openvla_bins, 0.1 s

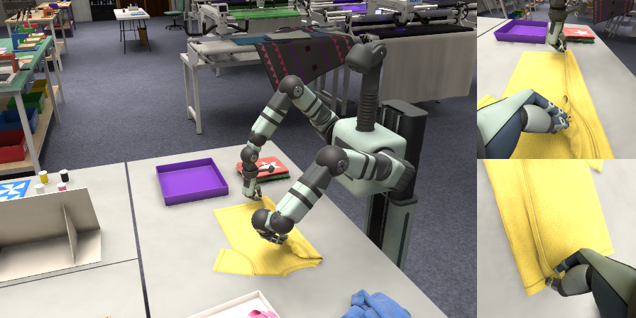R 83 154 1651, 48 49 73, -55 82 -19, 0, tips 13 35 104, 15 46 105, 6 38 53, -9 36 47. L 148 259 1364, 72 49 49, 58 -3 -82, 0, tips 13 -33 106, 19 -43 106, 3 -42 107, -10 -38 102. Base. Camera 893, -3 -90 -44

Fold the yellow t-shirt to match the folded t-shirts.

128 128 128 128 128 128 0 128 128 128 128 128 128 128 128 128 128 128 128 128 128 128 128 128 128 0 128 128 128 128 128 128 128 128 128 128 128 128 128 128 128
